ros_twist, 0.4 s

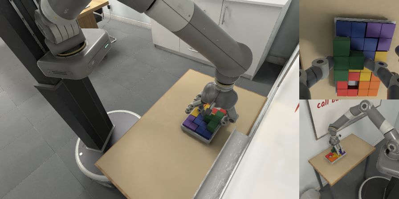R 657 -69 76, -3 2 -100, -91 41 4, 52, tips 0 -39 175, 30 94 176, 0 37 178, -30 94 176. Base. Camera 595 -503 646, -28 62 -74, 95 28 -12

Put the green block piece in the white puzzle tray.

twist: {linear: {x: 0.000, y: 0.003, z: -0.004}, angular: {x: 0.00, y: 0.00, z: 0.00}}
gripper: {position: 0.038}
thumb: {thumb_x: 0.000, thumb_y: 0.000, thumb_z: 0.000}
index: {index_x: 0.000, index_y: 0.000, index_z: 0.000}
middle: {middle_x: 0.000, middle_y: 0.000, middle_z: 0.000}
ring: {ring_x: 0.000, ring_y: 0.000, ring_z: 0.000}
cmd_vel: {linear: {x: 0.000, y: 0.000}, angular: {z: 0.000}}
